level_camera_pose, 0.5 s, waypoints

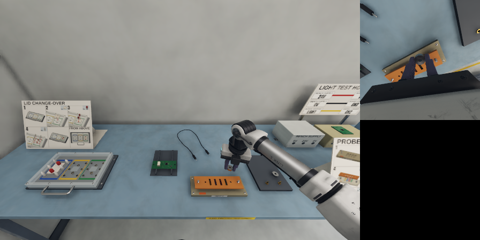R 234 520 363, 1 100 0, 96 -1 -28, 25. Base. Camera 610, 0 57 82, 100 0 0
R559630341501600500596499472025 B500500500

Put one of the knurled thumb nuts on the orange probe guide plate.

R529629332500600500592500538014
